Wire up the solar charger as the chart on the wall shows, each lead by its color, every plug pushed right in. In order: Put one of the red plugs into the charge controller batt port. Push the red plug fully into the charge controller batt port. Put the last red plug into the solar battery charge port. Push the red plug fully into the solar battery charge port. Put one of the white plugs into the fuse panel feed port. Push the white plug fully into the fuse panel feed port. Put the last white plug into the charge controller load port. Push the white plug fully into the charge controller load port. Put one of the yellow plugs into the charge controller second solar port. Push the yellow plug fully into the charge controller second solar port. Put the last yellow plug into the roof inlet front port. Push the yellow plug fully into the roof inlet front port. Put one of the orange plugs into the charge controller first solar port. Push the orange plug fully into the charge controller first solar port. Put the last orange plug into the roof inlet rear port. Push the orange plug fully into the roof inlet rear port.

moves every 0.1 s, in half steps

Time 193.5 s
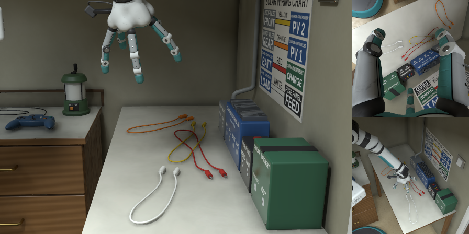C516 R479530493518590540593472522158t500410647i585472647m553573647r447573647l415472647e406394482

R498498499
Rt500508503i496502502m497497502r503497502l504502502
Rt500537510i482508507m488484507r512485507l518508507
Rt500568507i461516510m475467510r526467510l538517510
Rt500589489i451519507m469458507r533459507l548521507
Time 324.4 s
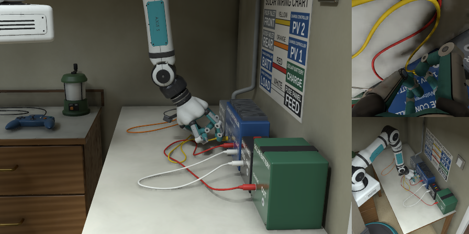C516 R527601546557582502582443503038t500528600i526492608m516521647r484521647l475492609e471450534

hold
hold
hold
R500498500
R502498499
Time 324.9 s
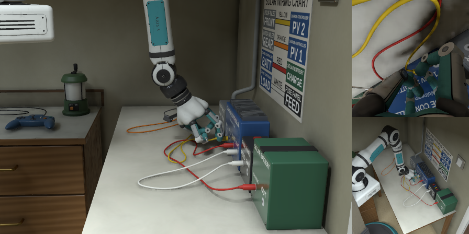C516 R527601546557582502582443503038t500528600i526492608m516521647r484521647l475492609e471450534

hold
hold
hold
Rm495494500r505493500
hold
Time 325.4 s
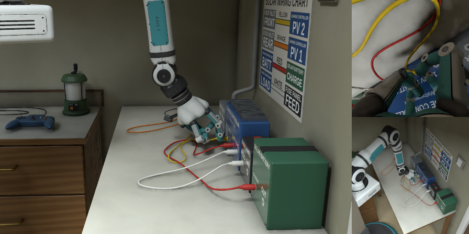C516 R527601546557582502582443503036t500528600i526492608m515520647r485520647l475492609e471450534

Rm495494500r505493500
Rm495493500r505494500
Rm495494500r506494500
Rm494494499r506495499
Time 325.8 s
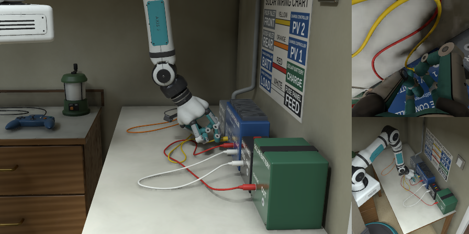C516 R527601546557582502582443503024t500528600i526492608m510513648r490512648l475492609e471450534

Rm493494499r507495499
Rm491493497r509494497
Rm489492494r511494495
hold
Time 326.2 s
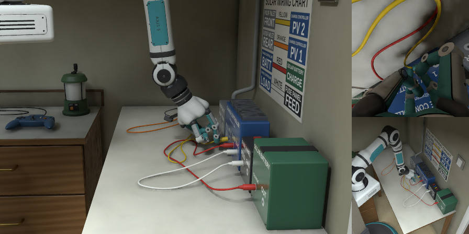C516 R527601546557582502582443503020t500528600i526492608m509510649r491509649l475492609e471450534

hold
hold
R503498497
R513494496502500499500
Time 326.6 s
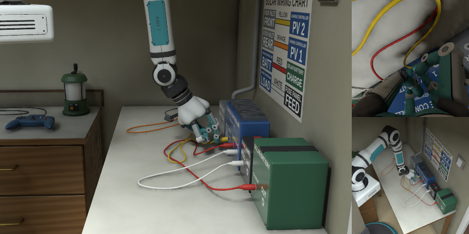C516 R528601546557582502582443503018t500528600i526492608m509508648r492507648l475492609e471450534

R520492496m499503499r501505499
R525490499m498510500r501511501
R527490500m494514501r505514501
R529488500m495515502r504516502
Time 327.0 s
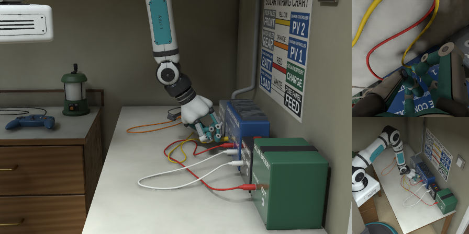C516 R530600546556583503582444503016t500528600i526492608m510504644r491503643l475492609e472450533

R527488500m497518505r502519505
R519492501m498520507r501520507
R502496501
R490502501
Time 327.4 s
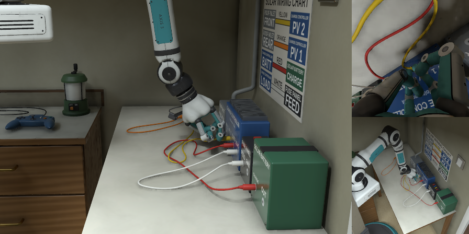C516 R530600546556583503583444503020t500528600i526492608m510508646r490508645l475492609e472450532

R494502500
hold
Rm495492497r505493499
Rm493490496
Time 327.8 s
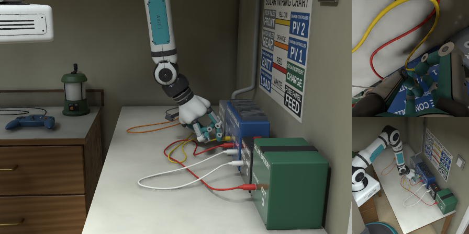C516 R528600546557582503582443503025t500528600i526492608m510514648r490513647l475492609e472450533

R506498500m502504500r497505501
Rm502509500r499509500
Rm499511500r502511500
Rm498511500r503512500
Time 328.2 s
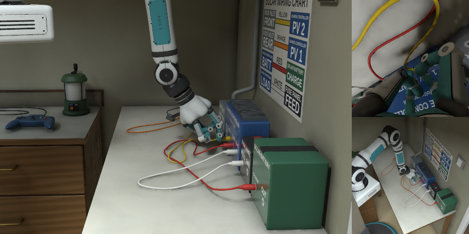C516 R529600546557582503582443503026t500528600i526492608m511514646r489513646l475492609e472450533

Rm499513500r504513499
Rm500515502r504513499
Rm504518504r502514500
Rm503499503r495505503
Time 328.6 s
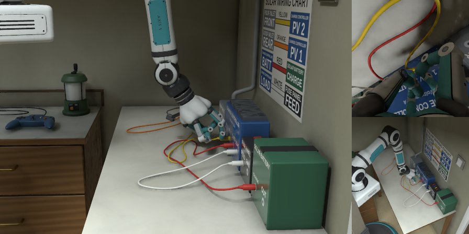C516 R529600546557582503582443503041t500528600i526492608m512529648r491525645l475492609e472450533

Rr491498504
Rm502492499r493497502
Rm501498498r499498499
Rm501500498
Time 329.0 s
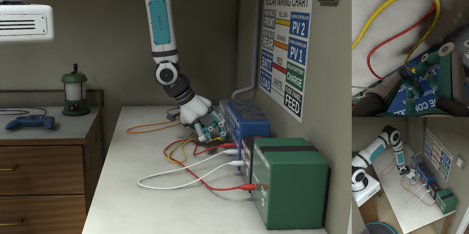C516 R529600546557582503582443503040t500528600i526492608m516522648r483522647l475492609e472450533

hold
Rm501501499
R495490497r500501500
R491480498
R485470507500496500500
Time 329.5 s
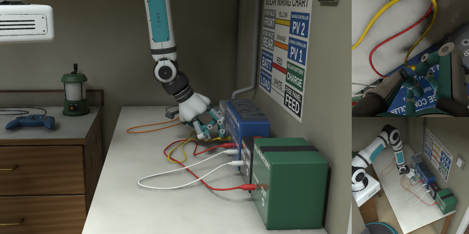C516 R528597546557582503582443503041t500528600i526492608m517523647r484523647l475492609e471448533

R478464517500490500500
R471464536500478500500
R469470555500466500500
R467478577500454500500
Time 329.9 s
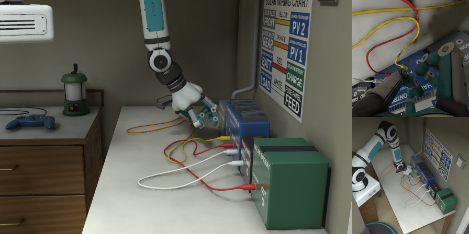C516 R522591556556582514580443519041t500528600i526492608m517523647r483523647l475492609e467441535

R469488591500446500500
R471494599500442500500
R476498599502440499500
R486500598502440501500
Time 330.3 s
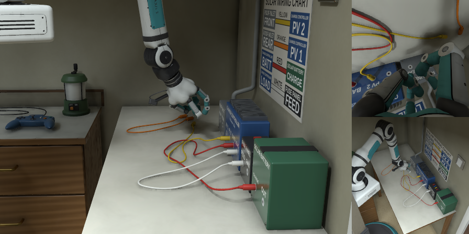C516 R516590579546582535564442551041t500528600i526492608m517523647r484523647l475492609e464441540

R493504596501442502500
R499508588501450502500
R502510575502456501500
R504508570502458499500
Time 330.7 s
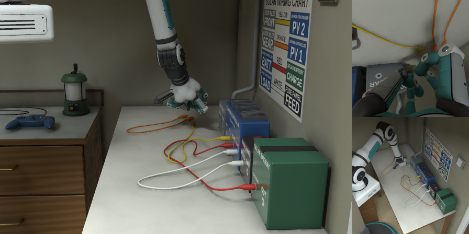C516 R515592598529582549542443570041t500528600i526492608m517523647r484523647l475492609e464446543

R506508567502460499500
R505508565502462501500
R505508557501466502500
R503506543500474500500
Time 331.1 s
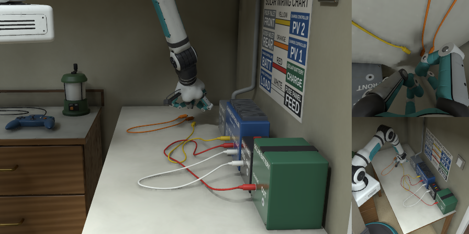C516 R516594612515582555523443579041t500528600i526492608m517523647r484523647l475492609e465454545

R500502527500484500500
R499500511500492500500
hold
hold
hold
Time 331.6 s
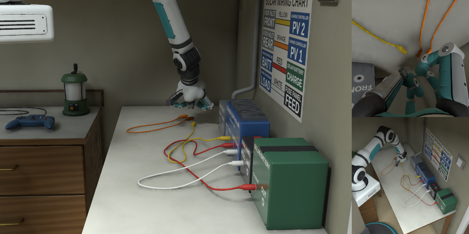C516 R516595614512582556519443580041t500528600i526492608m517523647r484523647l475492609e465457546

hold
R498510492502502499500
R495524485501504498500
R492542473500508500500
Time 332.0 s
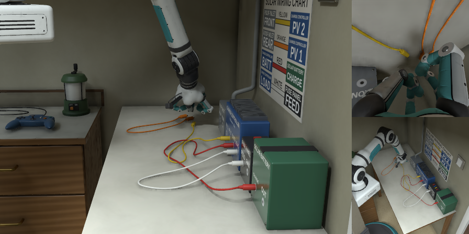C516 R516598613514582556520442579041t500528600i526492608m517523647r484523647l475492609e466458546

R491552469500510500500
R492550475
R495538485500504500500
R498526492
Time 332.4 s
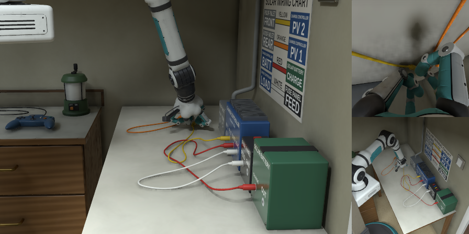C516 R515609608516582555524443578041t500528600i526492608m517523647r484523647l475492609e467466546

R497516497
hold
R499500498
hold
hold
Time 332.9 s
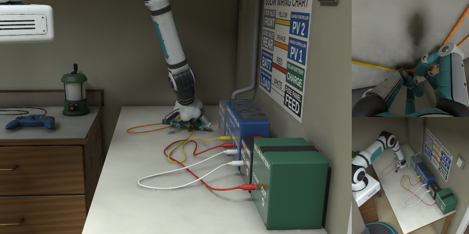C516 R515610608516582555524443578041t500528600i526492608m517523647r484523647l475492609e467468546

hold
hold
R497496497
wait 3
Rm495493500r505493500
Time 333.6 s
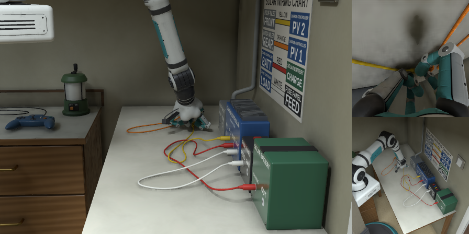C516 R514610608516582555524443578040t500528600i526492608m517523647r484523647l475492609e467468546

hold
Rm495493500r505493500
Rm496496499r503495499
Rm494494498r505493498
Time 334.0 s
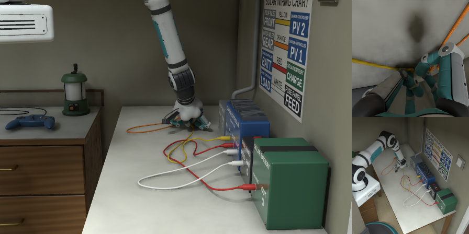C516 R515610608516582555524443578031t500528600i526492608m513517647r487516648l475492609e467468546

Rm492493497r507492497
Rm491492497r509492496
Rm490493496r510493495
Rm489495495r512495494
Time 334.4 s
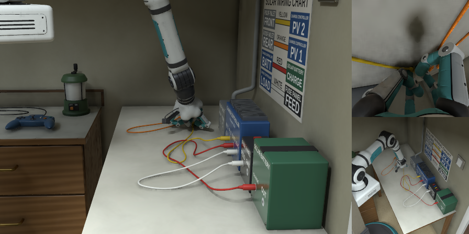C516 R515610609516582555524442578026t500528600i526492608m512513648r488513647l475492609e467467546

Rm489497494r512498494
hold
hold
R498494494
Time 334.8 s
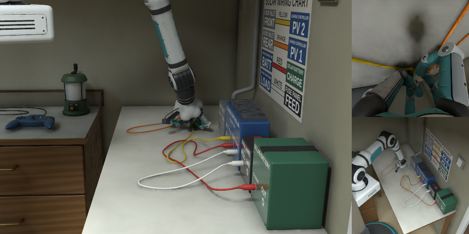C516 R515610608516582555524442578027t500528600i526492608m512513646r488513646l475492609e467468546

R498484494
R499466496499504498500
R499452496499510498500
R498440492500520500500
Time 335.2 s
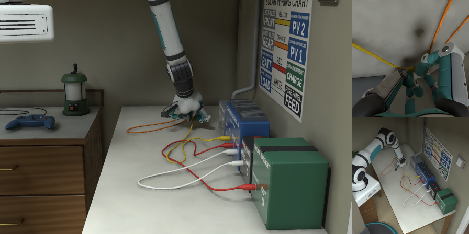C516 R515602608520582554528443577026t500528600i526492608m512513646r488513646l475492609e466461546

R498438488502528499500
R497448484500534500500
R495462485500536500500
R493468485500538500500
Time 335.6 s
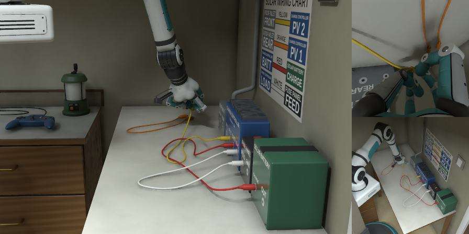C516 R514592605533582548546442567026t500528600i526492608m512513646r488513646l475492609e462449548

R495476485500538500500
R496482487500538500500
R498484486500538500500
R498488486500538500500
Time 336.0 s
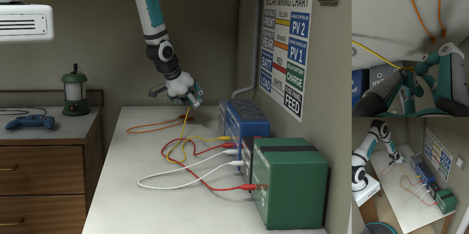C516 R514589602544582537563442552026t500528600i526492608m512513646r488513646l475492609e457444550

R500492485500540500500
R502494487500540500500
R504496486499542498500
R510502484499544498500
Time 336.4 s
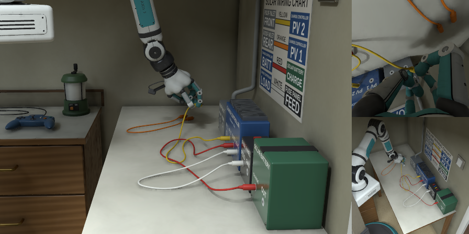C516 R515588599554582522575442531026t500528600i526492608m512513646r488513646l475492609e453444554

R514504485500546500500
R521506485500544500500
R527506486500538500500
R528504489500528500500
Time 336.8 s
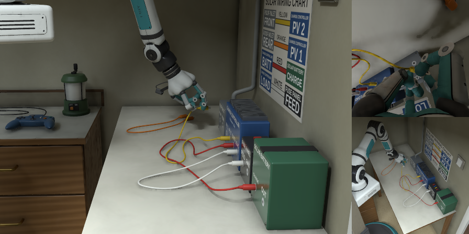C516 R521590596557582505581442508026t500528600i526492608m512513646r488513646l475492609e452448557

R522502491500518500500
R513500494
hold
hold
hold
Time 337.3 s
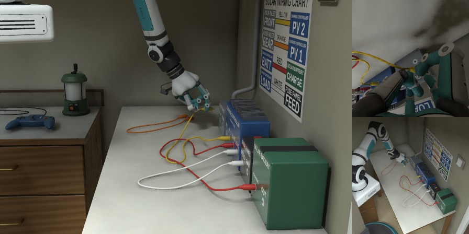C516 R523590596558582502582442503026t500528600i526492608m512513646r488513646l475492609e453450557

R501512498500502500500
R504528499500504500500
R508540498500504500500
R512540498500504500500
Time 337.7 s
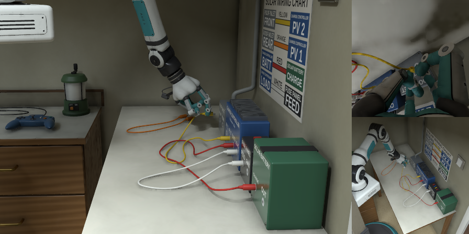C516 R524596596557582501582443502026t500528600i526492608m512513646r488513646l475492609e454456558

R518526499
R520510498
R520500498
R516496499502500499500
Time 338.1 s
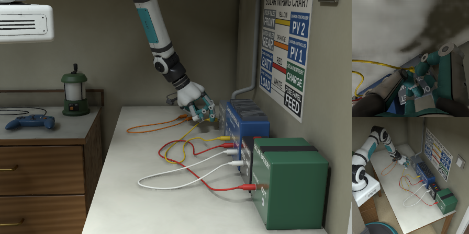C516 R528600596557582500582443501025t500528600i526492608m512512646r489513646l475492609e456461558

R515494500
R514496498
R508498498
R499498498
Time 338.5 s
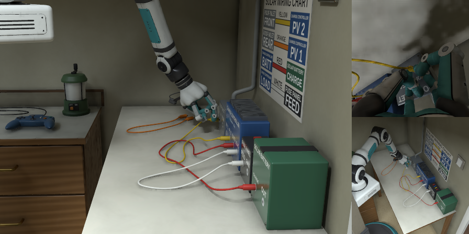C516 R530600596557582500582443500022t500528600i526492608m511509644r488509644l475492609e457462557

R495498497
R491500498
hold
R495498497
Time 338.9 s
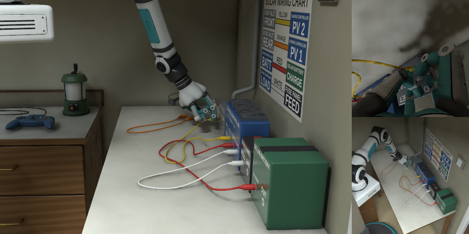C516 R529600596558582500582442500024t500528600i526492608m512511645r488512645l475492609e457461557

hold
hold
Rm505507500r495506500
hold
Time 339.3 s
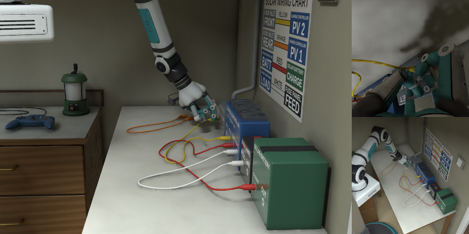C516 R529600596558582500582442500026t500528600i526492608m512512645r488513645l475492609e457461557

Rm505506499r495506499
Rm505508500r495507500
Rm501505501r498505501
Rm499503502r501503502
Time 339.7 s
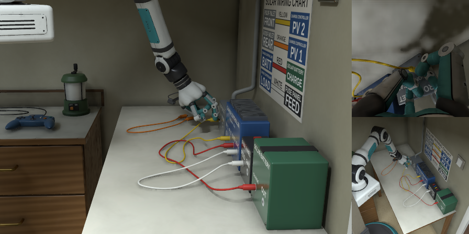C516 R529600596558582500582442500040t500528600i526492608m518521645r482521645l475492609e456461557

Rm498500501
Rr502499501
Rr501499500
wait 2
R484502496500498500500
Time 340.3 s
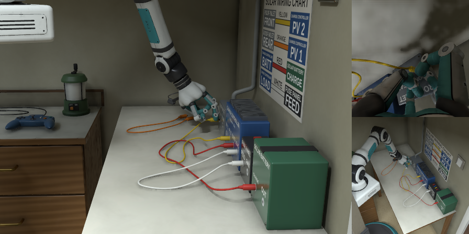C516 R529600596558582500582442501038t500528600i526492608m516521646r484521647l475492609e456461557

R472506496500494500500
R477502499
hold
R499498498
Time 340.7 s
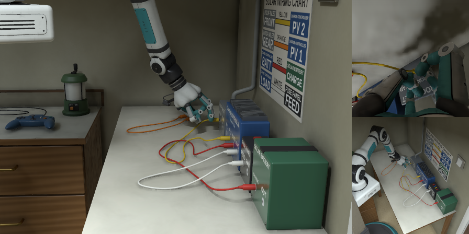C516 R525601596558582502582442503038t500528600i526492608m516521646r484521647l475492609e455460558

hold
hold
hold
Rm495494501r505494501
hold
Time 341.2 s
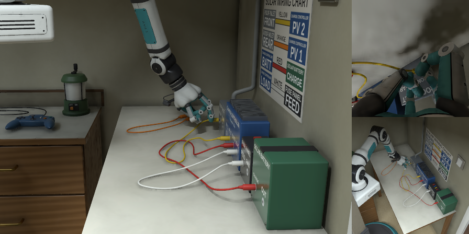C516 R525601596558582502582442503034t500528600i526492608m514519647r486519648l475492609e455460558

Rm495494500r505494500
Rm495493500r505493499
Rm495493499r505494500
Rm495494499r506494499
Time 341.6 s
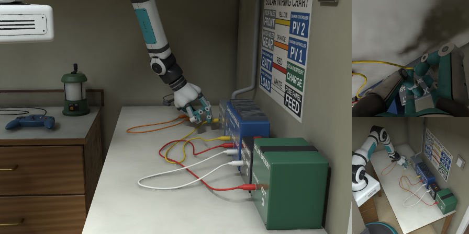C516 R525601596558582502582442503023t500528600i526492608m509512648r490512648l475492609e455460558

Rm494494499r506495499
Rm493494498r509493497
Rm491493496r510493495
Rm491494494r510494494
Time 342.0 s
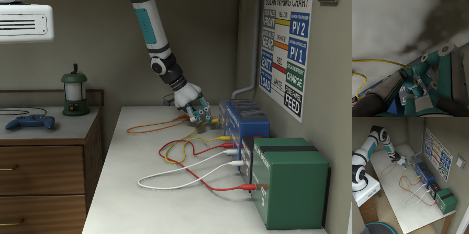C516 R525601596558582502582442503019t500528600i526492608m508509649r492509648l475492609e455460558

Rm492499496r507500496
hold
R499498496
R507496496
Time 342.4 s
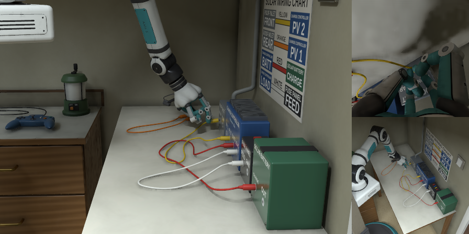C516 R525601596558582502582442503019t500528600i526492608m508510648r492510647l475492609e455460558

R516494497
R522492497
R527490498m498505500r502505501
R527488498m498512502r504512503
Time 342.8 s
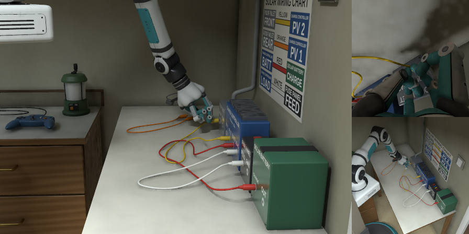C516 R528600596557582502582443503014t500528600i526492608m508501643r491501643l475492609e457461557

R527488498m497517504r502519506
R525488499m499520507r500522508
R516492499501500498500m500522508r500522508
R499498498r500522508
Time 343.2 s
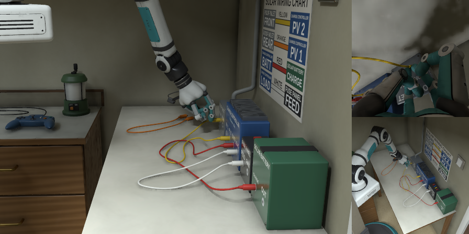C516 R529599596557582502582443503017t500528600i526492608m509505644r490504645l475492609e457460557

R487504498
R491504498
Rm497499500r504500499
Rm496494499r506496497
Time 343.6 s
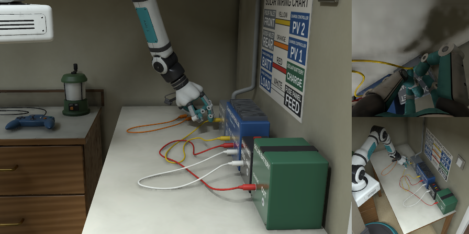C516 R527600596558582502582442503022t500528600i526492608m509511647r490511648l475492609e456460558

Rm495494499r509494496
Rm503505500r499506500
Rm502508500
Rm501509500r498509500
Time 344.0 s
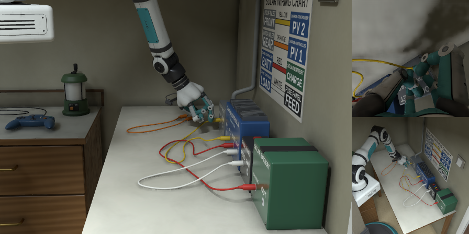C516 R527600596558582502582442503022t500528600i526492608m510511646r490510645l475492609e456460557

Rm500510500r498509500
Rm500510500r498509500
Rm500510499r497510501
Rm501510500r494512504
